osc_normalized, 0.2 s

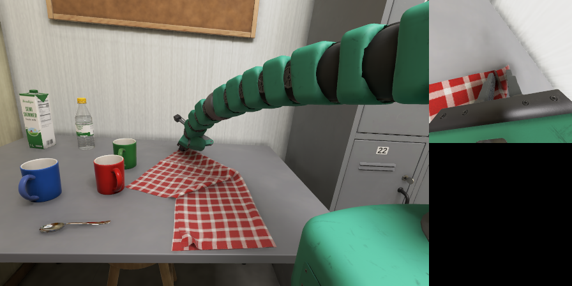R 888 353 27, 68 28 -68, 72 -43 54, 25. Camera -80 302 362, 95 -9 -31, -7 -99 8

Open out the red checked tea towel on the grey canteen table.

[0.000, 0.000, 0.000, 0.000, 0.000, 0.000, 0.53]
